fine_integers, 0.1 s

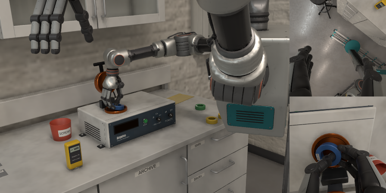R 705 -276 161, 6 4 -100, 49 87 7, 12, tips 0 -14 146, 23 8 144, 0 15 145, -23 7 144. L 383 453 568, 0 0 -100, 0 -100 0, 126, tips 0 76 145, 23 -74 147, 0 -74 147, -23 -74 147. Base. Camera -13 994 639, 38 -88 -29, -92 -38 -5
70462,-27566,16130,7830,29976,874,1213,0,-1441,14566,2303,803,14449,0,1542,14534,-2303,677,14424,38298,45269,56785,31415,1,-3,12610,0,7575,14486,2303,-7409,14653,0,-7409,14653,-2303,-7409,14653,0,0,0

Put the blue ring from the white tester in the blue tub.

70275,-27377,17134,7835,29981,872,0,0,-192,14089,2303,141,14153,0,849,14290,-2303,-65,14060,38262,45279,56792,31415,1,1,12610,0,7575,14485,2303,-7410,14652,0,-7409,14652,-2303,-7409,14653,-8,-3,-4
